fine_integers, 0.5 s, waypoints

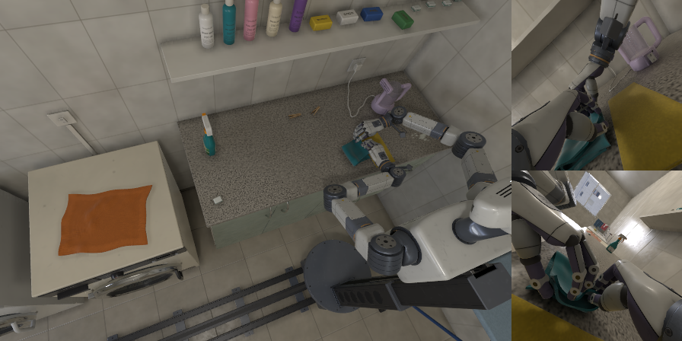R 603 -136 42, 1 43 -90, 2 90 43, 1, tips 16 37 126, 22 53 127, 4 51 126, -13 47 122, -28 48 110. L 529 -165 36, 56 -3 -83, -83 4 -56, 27, tips 25 -38 125, 22 -74 126, 4 -86 126, -12 -86 122, -27 -88 109. Base. Camera 123 729 1196, 37 -23 -90, -34 -94 10
60261,-13609,4153,259,30606,6991,75,1589,3660,12594,2209,5325,12653,419,5145,12568,-1252,4693,12175,-2806,4849,10966,52889,-16488,3570,-18404,19366,-6018,2665,2451,-3831,12452,2189,-7400,12601,415,-8593,12553,-1238,-8605,12164,-2724,-8803,10900,0,0,0

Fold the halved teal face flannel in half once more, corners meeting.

60262,-13607,4154,254,30604,6992,0,1945,7550,10680,1877,3128,11651,476,4180,12052,-1251,4711,12173,-2796,4846,10966,52881,-16499,3566,-18404,19368,-6019,1770,2512,-3840,12452,2095,-5476,12406,421,-8579,12476,-1234,-8655,12171,-2701,-8784,10893,0,2,0
